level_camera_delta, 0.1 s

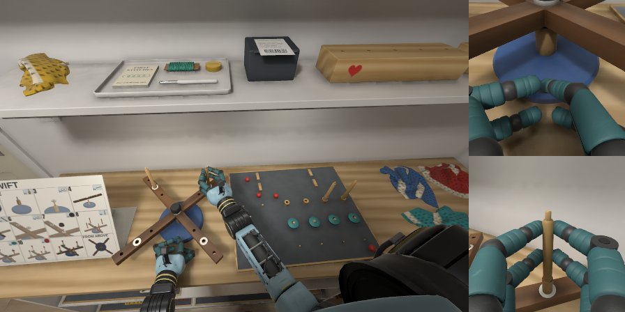R -100 555 447, -51 0 86, 86 0 51, 5, tips 19 -9 130, 19 12 131, -19 11 130, -19 -10 130. L -199 692 261, -6 40 92, 100 0 6, 0, tips 1 0 132, 19 -13 105, -19 -13 106, -19 13 105. Base. Head -24 46. Camera 725, 0 72 70, 100 0 0

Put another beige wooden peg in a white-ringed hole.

R500500500500500500495t500501500i500501500m500499500r500499500 L500504499499500500500t497501499i500500500m500500500r500500500 B500500500
